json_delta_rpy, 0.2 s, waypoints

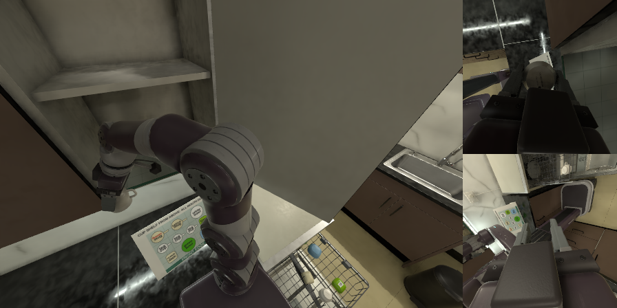R 288 -404 1266, 1 70 -71, -1 -71 -70, 42. L -183 476 1492, -43 16 -89, 34 94 0, 62. Base. Head 60 40. Camera -18 73 1879, 38 66 -64, 87 -50 0

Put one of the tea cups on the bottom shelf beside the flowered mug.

{"right": {"position": {"x": 0.0, "y": 0.1, "z": 0.9}, "rotation": {"roll": 0.0, "pitch": 0.1, "yaw": 0.0}}, "left": {"position": {"x": 4.2, "y": 6.9, "z": 3.8}, "rotation": {"roll": -0.4, "pitch": 0.2, "yaw": -0.5}, "grip": 0.56}, "base": {"forward": 0.1, "left": 0.0, "turn_left": 0.0}, "head": {"pan": -0.1, "tilt": 0.0}}
